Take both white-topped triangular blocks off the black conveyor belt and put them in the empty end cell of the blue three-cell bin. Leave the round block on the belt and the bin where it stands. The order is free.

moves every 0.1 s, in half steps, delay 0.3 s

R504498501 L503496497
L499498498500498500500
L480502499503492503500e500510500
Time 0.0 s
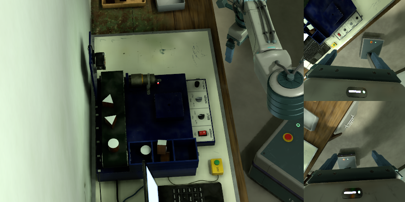C557 R604822684500600500565500576110e668801629 L567806501500600500565500576110e579735412

L447510498506482508500e501528498
R502498499 L406520495509470513500e508550494
L365532485512456518500e510570492
L334546469513444520500
L317560447513436522500
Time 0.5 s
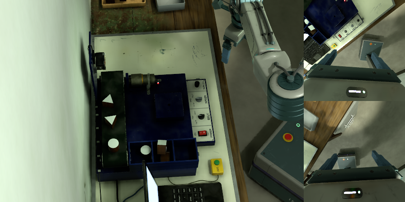C557 R604822684500600500565500576110e668801629 L562807501498600502561500579110e579736412

L316574424509430521500
L327586404505430518500
L352596391502432515500
L381596388499438512500
L414588399497448510500
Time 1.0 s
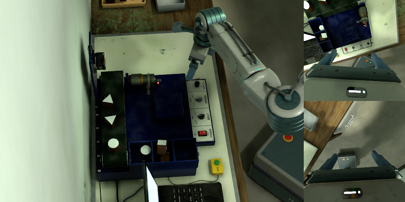C557 R604823684500600500565500576110e668801629 L528818493484599506525498597110e582751411

L443570420496460507500
L469546446496474505500
L487524472
hold
hold
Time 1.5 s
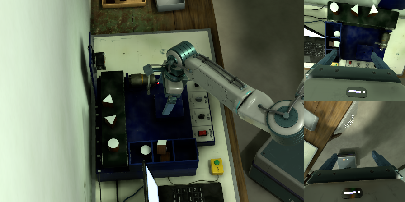C557 R604822683500600500565500576110e668801629 L507836473477597498488499599110e586770413

hold
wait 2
L505494497
L507492498
hold
hold
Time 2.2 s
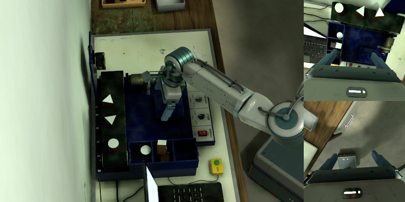C557 R604823684500600500565500576110e668801629 L506839471476597496484500599110e587773414

hold
L504496499
hold
L502496499500500500497
L494496498
L482498499499500502492
L465500499
L449502496499498504485
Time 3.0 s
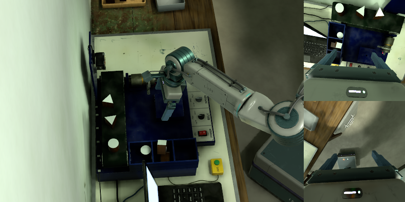C557 R604823684500600500565500576110e668801629 L506838470476597496484500599110e587771413

L437506495499498504500
L425510494498498506492
L419514494498498506500
L412518494498498508492
L410522494498498508500
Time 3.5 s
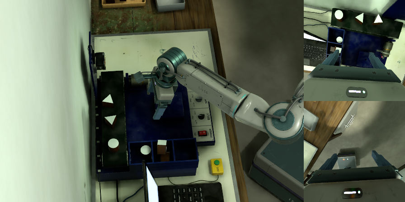C557 R604822684500600500565500576110e668801629 L498839470475597496483500599095e586781419

L410528496500498508493
L416532495498498508500
L423538493498498508495
L433540494498498508500
L446542493498498508497
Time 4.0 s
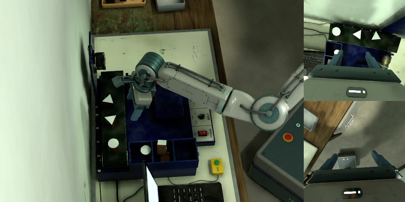C557 R604823684500600500565500576110e668802629 L480843468472596495482500598072e580792436

L460540495
L472536494
L485524496
L494512498499500504500
hold
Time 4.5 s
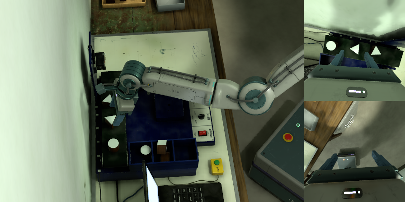C557 R604823684500600500565500576110e668802629 L467852467468595494481500598064e573795452

hold
hold
L503502497
L503506497500500500496
L501514496
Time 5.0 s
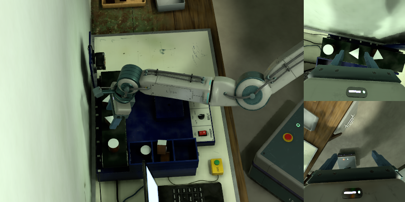C557 R604823684500600500565500576110e668802629 L464856467467594494481500598064e572796455

L501518496
L501520498500500500496
L501522498500500500496
L500518500
L502516501
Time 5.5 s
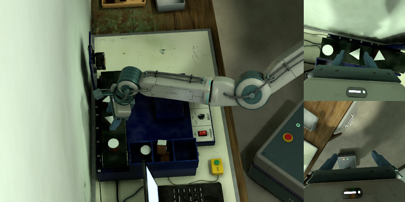C557 R604823684500600500565500576110e668802629 L464858467467594494481500598060e572796456

hold
hold
hold
L504496499500500500496
hold
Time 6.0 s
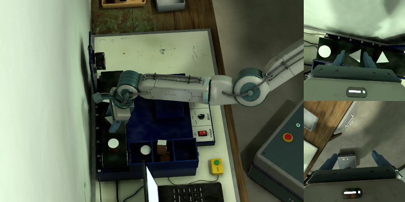C557 R604823684500600500565500576110e668802629 L464862466467594494481500598056e571796459

hold
hold
hold
L502496499499500502496
hold
L502496499500500500496
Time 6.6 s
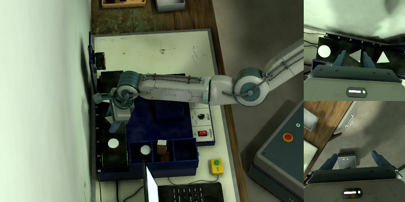C557 R604823684500600500565500576110e668802629 L464863466467594494481500598052e571796459

hold
L504494501500500500496
hold
L504496501500500500496
hold
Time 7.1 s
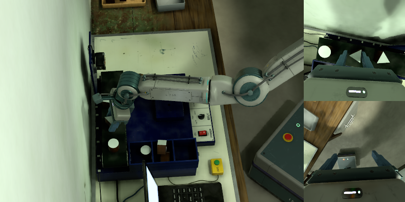C557 R604822684500600500565500576110e668802629 L463863466467594494481500598040e571796459

L504496499500500500496
hold
L504496499499500502496
hold
L504496499500500500496
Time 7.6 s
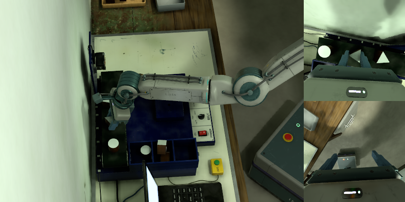C557 R604823684500600500565500576110e668802629 L464863466467594494481500598034e571796459

hold
hold
L502496501
hold
hold
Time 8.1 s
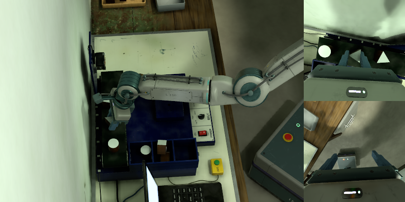C557 R604823684500600500565500576110e668802629 L464863466467594494481500598033e571796458

hold
R502492501 L504492501
R502480501e498480501 L504478501e498482506
R504466501e498464501 L504464499e498466506
R504456499e498454501 L504454499e496454507
R506462500e498458499 L504458499e495460509
R504476499
